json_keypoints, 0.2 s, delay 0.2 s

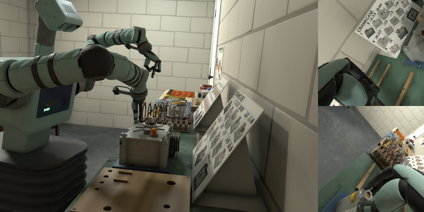R 366 169 977, 0 0 -100, -18 98 0, 21, tips 13 23 104, 18 56 106, 3 57 105. L 364 360 1141, 0 0 -100, -98 20 0, 0, tips 18 -37 67, 14 -40 105, 5 -37 62. Camera 741 -872 1241, -26 95 -18, 96 28 6
{"right": {"points": [366.3, 168.2, 1096.6, 370.0, 148.4, 976.5, 362.8, 188.9, 976.7], "thumb": [12.9, 22.8, 104.4], "index": [18.0, 56.5, 105.9], "middle": [3.4, 56.5, 105.1]}, "left": {"points": [364.1, 359.6, 1260.9, 354.1, 361.6, 1140.9, 373.7, 357.6, 1140.9], "thumb": [17.9, -36.9, 67.4], "index": [14.5, -39.9, 104.5], "middle": [4.9, -36.8, 62.5]}}

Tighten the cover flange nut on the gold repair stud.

{"right": {"points": [364.4, 169.2, 1096.4, 367.9, 151.0, 976.3, 361.0, 188.3, 976.5], "thumb": [12.6, 24.7, 104.4], "index": [18.0, 51.4, 104.9], "middle": [3.4, 54.5, 105.1]}, "left": {"points": [362.0, 360.6, 1261.2, 352.1, 362.5, 1141.2, 371.7, 358.6, 1141.2], "thumb": [17.9, -36.9, 67.5], "index": [14.2, -40.4, 104.8], "middle": [4.9, -37.1, 62.2]}}
